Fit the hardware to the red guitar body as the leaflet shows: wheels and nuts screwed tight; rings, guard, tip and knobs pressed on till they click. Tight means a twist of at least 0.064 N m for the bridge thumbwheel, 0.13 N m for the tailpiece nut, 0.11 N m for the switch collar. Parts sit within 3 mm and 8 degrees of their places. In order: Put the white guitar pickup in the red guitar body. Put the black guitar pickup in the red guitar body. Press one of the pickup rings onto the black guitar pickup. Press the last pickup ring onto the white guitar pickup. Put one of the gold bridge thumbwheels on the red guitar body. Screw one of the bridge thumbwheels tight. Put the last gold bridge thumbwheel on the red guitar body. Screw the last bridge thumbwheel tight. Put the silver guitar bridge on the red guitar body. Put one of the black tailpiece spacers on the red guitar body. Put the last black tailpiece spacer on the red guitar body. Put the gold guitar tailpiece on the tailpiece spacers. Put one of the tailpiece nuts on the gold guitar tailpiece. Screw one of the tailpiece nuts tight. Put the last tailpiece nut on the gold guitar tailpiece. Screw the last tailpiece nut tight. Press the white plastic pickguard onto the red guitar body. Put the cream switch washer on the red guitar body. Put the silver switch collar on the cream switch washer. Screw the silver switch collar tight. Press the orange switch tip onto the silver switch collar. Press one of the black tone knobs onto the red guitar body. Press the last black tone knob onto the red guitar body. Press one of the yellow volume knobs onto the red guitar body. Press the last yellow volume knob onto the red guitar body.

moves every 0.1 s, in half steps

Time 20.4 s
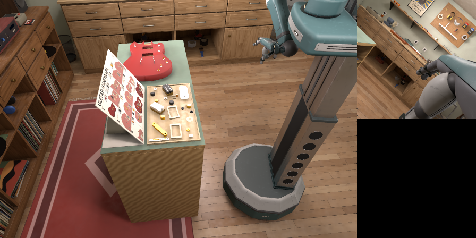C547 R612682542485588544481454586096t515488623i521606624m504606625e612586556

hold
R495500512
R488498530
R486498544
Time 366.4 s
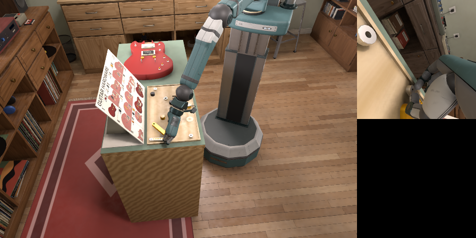C547 R481720422452588505491500400002t517534606i518558608m506544567e545611499

R526504502500492506500
R533504503502490507500
R535504503502490507500
R535504503500492506500
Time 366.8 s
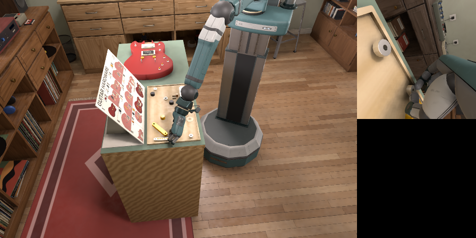C547 R487720422448586502497500400002t517534606i518558608m506544566e547607497

R537504504500494503500
R537504504501494501500
R537504504501494501500
R537504504500496500500
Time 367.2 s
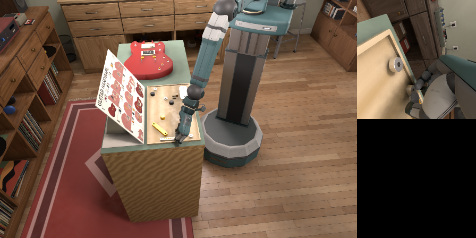C547 R493720422447585500501500400002t517534606i518558608m506544566e549603496

R537504504500496500500
R534504504501496499500
R527504503501496499500
R514504502
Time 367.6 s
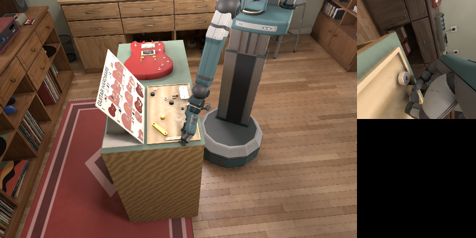C547 R501720423447585498504500400002t517534606i518558608m506544566e551600494

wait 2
Rt500501499i500497499
Rt500501500i500499500
Rt500498500i500502500
Rt500496501i499504500
Rt500493500i499509500m500500501
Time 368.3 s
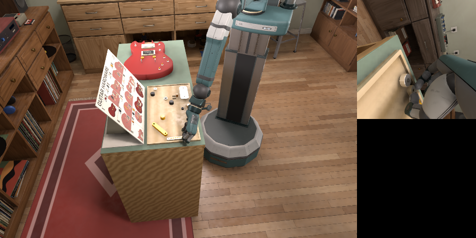C547 R502720423447585498504500400004t517532606i518559608m506544566e552600494

R500502500i499511500m500500502
Ri499510500m500500506
Ri499507500m500500506
Rm500500505
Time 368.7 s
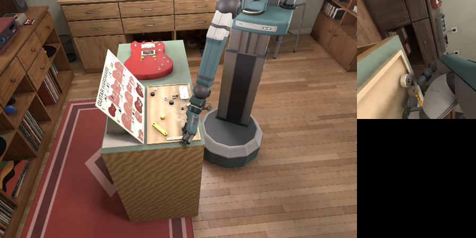C547 R502720423447585498504500400015t517527606i517570607m506543571e552601494

Ri500499500
R500500503500502497500i500496500
R502500513500510489500m500500501
R504500520499520480500
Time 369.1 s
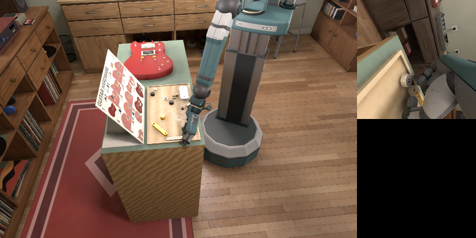C547 R502720423449586499503500400015t517526606i517570608m506543574e551600494

R504500525499524475500
R504500525499526475500i501497499
R505502524498526476500i501496499
R504502522496528478500
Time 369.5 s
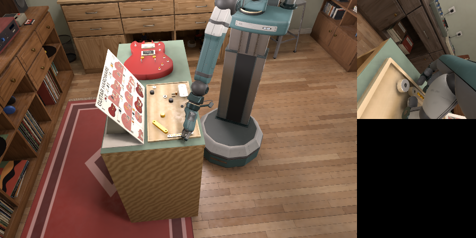C547 R504721429466594505483500401015t517526606i517569608m506543574e550597496

R504502522496528478500i500496500
R501504523495528479500
R500504524494528480500i500497500
R498506526494530480500
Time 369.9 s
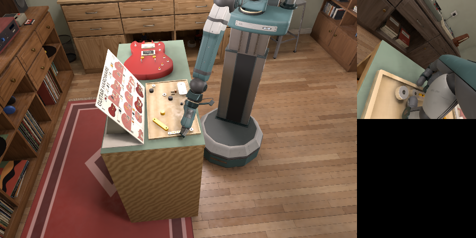C547 R505721433482598507464500407014t517527606i517567607m506543574e549595497

R495506526492530482500
R493506526492530482500
R491506524491530483500
R488506525489530485500i500499501
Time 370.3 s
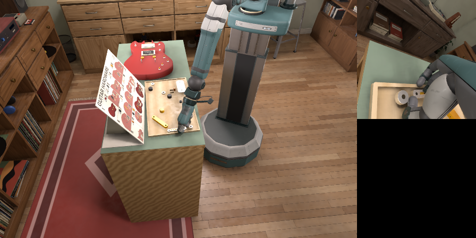C547 R504721437496600502445500417013t517526606i518565607m506543574e547593499

R484504523491528486500
R485504519491524489500i499501502
R489502512i499502501
R496500504499504499500i500502500
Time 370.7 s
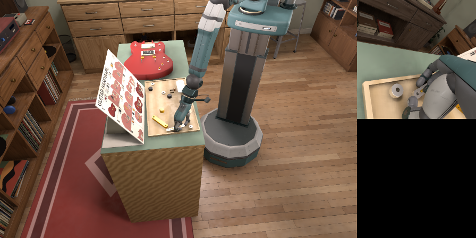C547 R502722441504600496432500427013t517526606i517566608m506543574e545593500

hold
hold
R498500493
R498500487500498500500
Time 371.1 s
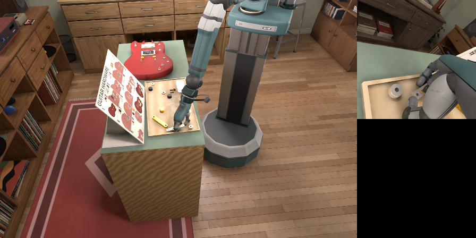C547 R502722440504600496432500427014t517526606i517568608m506543574e545593500

R501502482
R499500477500498500500
R500502473500498500500
R500502470500496500500
